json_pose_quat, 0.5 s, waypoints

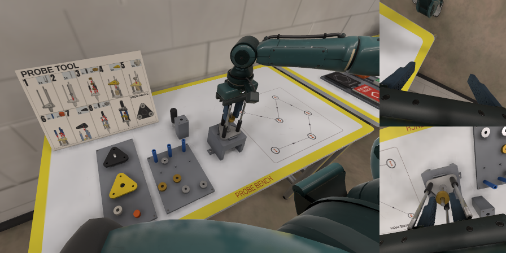R 431 -346 965, 0 0 -100, 1 100 0, 28. L 278 360 967, 0 -1 -100, -29 96 0, 110. Base. Head -26 46. Camera 102 -35 1355, 63 -30 -72, -43 -90 0
{"right": {"position": [0.431, -0.346, 0.965], "rotation": [0.001, 0.007, 1.000, -0.001], "gripper": 0.028}, "left": {"position": [0.278, 0.360, 0.967], "rotation": [0.000, 0.147, -0.989, 0.003], "gripper": 0.110}, "base": [0.000, 0.000, 0.000], "head": [-0.450, 0.798]}

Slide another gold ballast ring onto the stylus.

{"right": {"position": [0.433, -0.346, 0.973], "gripper": 0.036}, "left": {"position": [0.278, 0.361, 0.967], "rotation": [0.000, 0.145, -0.989, 0.002]}}
